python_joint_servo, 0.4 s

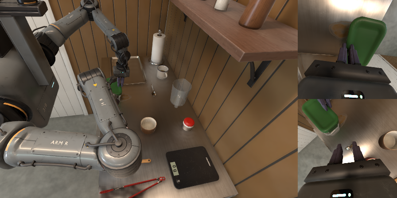R joints 93 23 -86 135 -71 -21 -40, 339 49 146, 28 47 -84, 86 -51 0, 33. L joints 117 50 -122 121 -72 17 -109, 385 248 93, -14 -5 -99, -99 -4 14, 11. Torso joints 504. Base. Camera 371 -512 735, 19 67 -72, 98 -20 7
right.servo_j([1.616, 0.399, -1.509, 2.358, -1.241, -0.374, -0.699])
right.gripper.move(0.033)
left.servo_j([2.040, 0.865, -2.136, 2.119, -1.253, 0.298, -1.903])
left.gripper.move(0.011)
torso.move(0.504)
base.move(0.000, 0.000, 0.000)

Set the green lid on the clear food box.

left.servo_j([2.018, 0.869, -2.141, 2.128, -1.239, 0.271, -1.896])
left.gripper.move(0.000)
